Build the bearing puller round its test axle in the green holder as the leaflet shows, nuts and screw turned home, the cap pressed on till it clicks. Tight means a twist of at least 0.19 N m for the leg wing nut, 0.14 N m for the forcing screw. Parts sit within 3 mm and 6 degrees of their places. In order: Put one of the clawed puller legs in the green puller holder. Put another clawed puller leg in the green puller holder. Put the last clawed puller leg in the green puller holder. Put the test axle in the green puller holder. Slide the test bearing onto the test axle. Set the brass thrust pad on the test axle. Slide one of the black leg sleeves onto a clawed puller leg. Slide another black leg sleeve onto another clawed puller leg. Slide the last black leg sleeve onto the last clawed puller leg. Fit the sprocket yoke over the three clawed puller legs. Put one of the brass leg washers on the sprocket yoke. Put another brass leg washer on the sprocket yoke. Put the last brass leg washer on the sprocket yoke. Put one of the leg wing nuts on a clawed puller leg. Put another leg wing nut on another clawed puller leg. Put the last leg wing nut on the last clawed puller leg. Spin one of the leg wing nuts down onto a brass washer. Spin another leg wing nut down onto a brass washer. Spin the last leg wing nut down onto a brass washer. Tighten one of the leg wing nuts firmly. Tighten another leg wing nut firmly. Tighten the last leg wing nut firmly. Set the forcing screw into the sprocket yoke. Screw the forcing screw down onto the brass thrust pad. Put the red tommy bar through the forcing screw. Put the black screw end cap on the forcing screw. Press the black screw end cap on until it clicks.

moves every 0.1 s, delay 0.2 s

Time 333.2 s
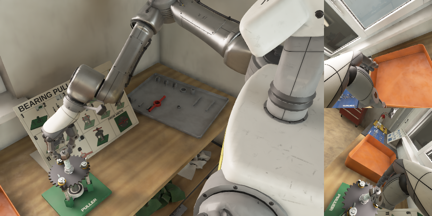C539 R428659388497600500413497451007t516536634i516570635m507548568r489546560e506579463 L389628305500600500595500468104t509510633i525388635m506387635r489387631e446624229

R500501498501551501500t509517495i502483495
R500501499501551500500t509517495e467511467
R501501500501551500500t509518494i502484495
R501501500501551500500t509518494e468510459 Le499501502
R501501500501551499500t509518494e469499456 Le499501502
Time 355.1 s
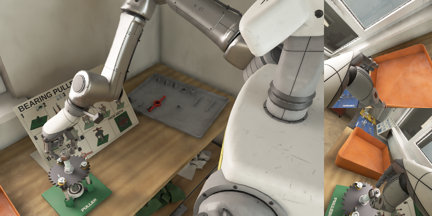C539 R428659387496600501420497440016t515527635i516573635m507547579r489544571e499555449 L389628305500600500595500468104t509510633i525388635m506387635r489387631e446625229

R501499501499450499500
R502500501499453499500
R502499501499460499500
R501499501499474499500m499500501
R501499500500489499500
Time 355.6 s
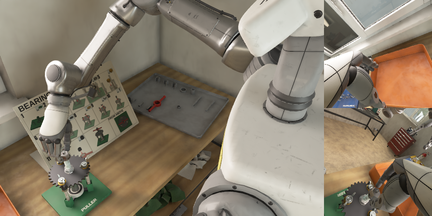C539 R428660387497600497496497400016t515528635i516573635m507547579r489544571e493563444 L389628305500600500595500468104t509510633i525388635m506387635r489387631e446625229

hold
hold
hold
hold
hold
R502501500
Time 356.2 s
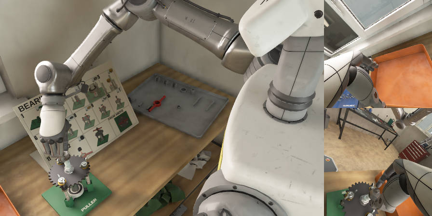C539 R428659387499600497506497400016t515527635i517573635m506547580r489544571e491564442 L389628305500600500595500468104t509510633i525388635m506387635r489387631e446625229

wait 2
Rt500502500
Rt501505500i500496500
Rt501506500i500493500
Rt501505500i500495500
Rt500500499i500495500
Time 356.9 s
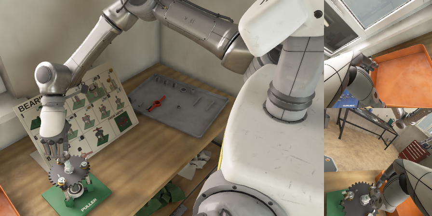C539 R428660387499600497506497400013t515530635i517572635m506547580r489544571e491564442 L389628305500600500595500468104t509510633i525388635m506387635r489387631e446625229

Rt500505499i500496499
Rt501512497i501490497m500500497r500500498
Rt502519495i502484495r500500497
Rt502519494i503484494m500500496r500500497
R502499500500508500500t502519494i503483494m500500497r500500497
R502499500500520500500t502519494m500500497r500500497
R502499500500533501500t502519495i502484495m500500497r500500497
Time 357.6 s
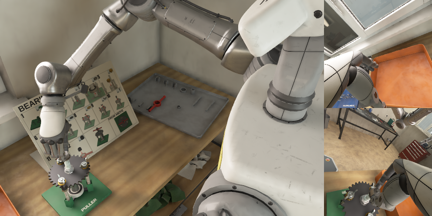C539 R428660387499600497504497400008t516533634i517567635m506547577r489544568e491564443 L389628305500600500595500468104t509510633i525388635m506387635r489387631e446625229

R502499500499544501500t502519495m500500497r500501497
R501498500499550501500t502519495m500500497r500501497
R501499500500552500500t502519494m500500497r500501497
R501499500500552500500t502519494m500500497r500501497
R501499500500552501500t502519494m500500497
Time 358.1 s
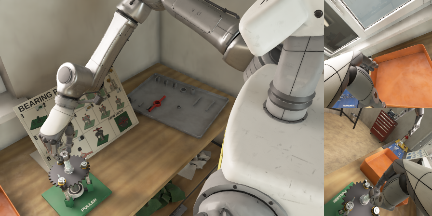C539 R428660387497600498436497423008t516532635i517567635m507547572r489545563e499556449 L389628305500600500595500468104t509510633i525388635m506387635r489387631e446625229

R502499500501551501500t502519494m500501498r500501499
R502499500501551501500t502519494m500501498e480491468
R501499500501552501500t502519494
R501499500501552500500t502519494e474492452
R502499500502552500500t502519494
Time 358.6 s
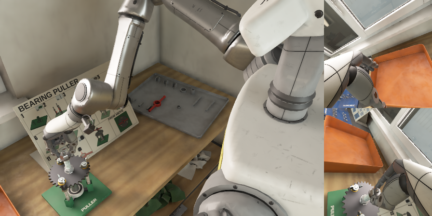C539 R428660387497600501401497510009t516533634i517567635m507548568r489546560e492552437 L389628305500600500595499468104t509510633i525388635m506387635r489387631e446625229

R502499500502551500500t502519494e477500450
R501499500502551500500t502519494
R501499500501551500500t502518494e482511458
R502499500501547499500t502519494
R502498500501542499500t502519494
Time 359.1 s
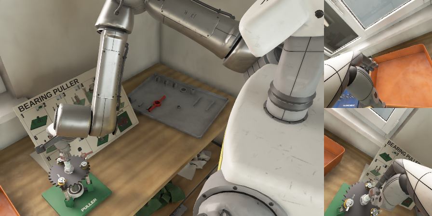C539 R428660387500600503452497588009t516533634i517567635m507548568r489546560e482552414 L389628305500600500595500468104t509510633i525388635m506387635r489387631e446625229

R502499500501527499500t502519494
R502499500501511500500t502518494
Rt501518494
Rt501518494
Rt501517495i502485495
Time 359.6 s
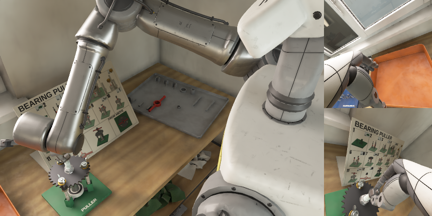C539 R428660387502600503502497600008t516533634i517567635m507548568r489546560e479556408 L389628305500600500595500468104t509510633i525388635m506387635r489387631e446625229

R502498500500497500500t500508498i501493498
R502498500500493500500t500499500i500501500
R502499501500487500500
R502499501500481500500t500499500
R501499501500468500500t500499500i500500499e508489516
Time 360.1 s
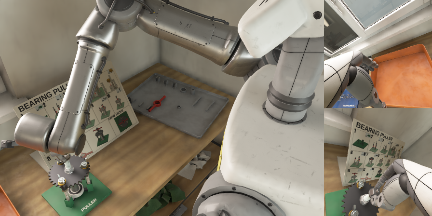C539 R428660387502600504494496600011t515532634i516569636m507548568r489546560e479555409 L389628305500600500595499468104t509510633i525388635m506387635r489387631e446625229

R501499502499453500500t500498500i500501500
R502499501499444500500t499496500i500504500m500500502r500499502e517490539
R503499501499442501500t500497499i500504500r500498505
R503499501499442501500t500499500i500503500m500499507r500499506e523503552
R502500501498442500500m500500506r500499506
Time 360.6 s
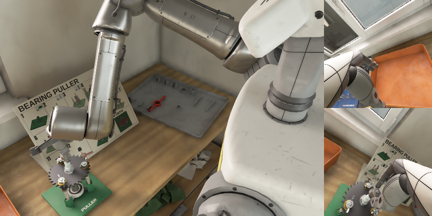C539 R428660387499600505424497565016t515527635i516572636m507548569r489546562e487550425 L389628305500600500595500468104t509510633i525388635m506387635r489387631e446625229

R502500500498442500500t500501500i500499500m500501505r500499506e527513552
R502500501498441500500m500501504
R502499502498441500500m500500502
R501499502498442500500m500500502
R501499502498442500500m500500502
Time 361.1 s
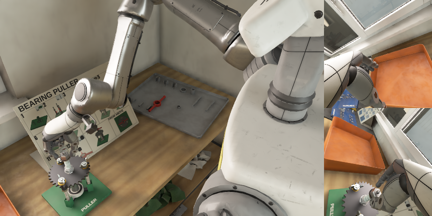C539 R428660386497600502408498462017t515527634i517574636m507548576r489543571e499554448 L389628305500600500595500468104t509510633i525388635m506387635r489387631e446625229

R501499502498442500500e486521495
R501500502499448499500m500500502
R501499502499457499500m500499501
R501499501499473499500m500499501
R501499501500490499500
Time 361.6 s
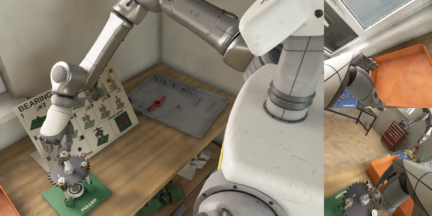C539 R428660387497600498486497401017t515527634i517574636m507548579r489544571e493562445 L389628305500600500595500468104t509510633i525388635m506387635r489387631e446625229

Rm500500501
hold
R501499500i500499500
Rt501504500i500496500
Rt501507500i500495500
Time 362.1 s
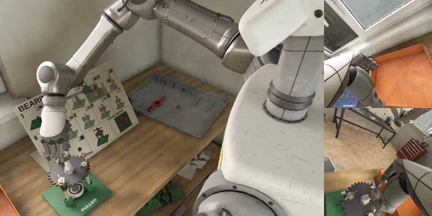C539 R428660387498600497502497400017t515527634i517574636m507547580r489544571e491563443 L389628305500600500595500468104t509510633i525388635m506387635r489387631e446625229

Rt502509500i500495500
Rt500499500i500494500
Rt500501499i500498499
Rt501508498i501492498m500500499r500500499
Rt502516496i502487496m500500496r500500497
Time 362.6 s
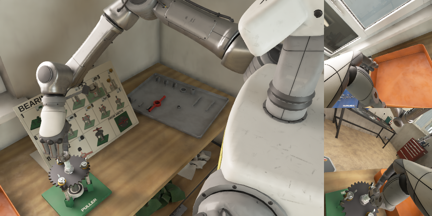C539 R428660387498600497502497400011t515530634i517568636m507547580r489544571e491563443 L389628305500600500595500468104t509510633i525388635m506387635r489387631e446625229

Rt502519495i503484495
R502499500500508500500t502518495m500500496r500500497
R502499500500520500500t501519494i502484494m500500497r500500497
R502499500500533500500t502519494m500500497r500500497
R502499500500543501500t502519495m500500497r500500497
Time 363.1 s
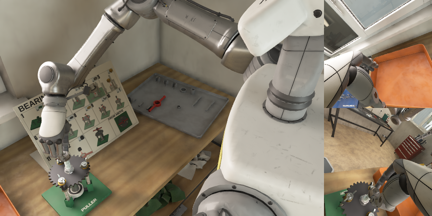C539 R428660387498600497488497401008t515532634i517566635m507547575r489544567e493562445 L389628305500600500595499468104t509510633i525388635m506387635r489387631e446625229

R502499500500549501500t502518495m500500497r500501497
R502499500500551501500t502518495m500500497r500501497
R502499500500551501500t502519494m500500497
R502500500500551501500t502519494m500500497r500501498
R502500499500550501500t502519494m500501497e485493477
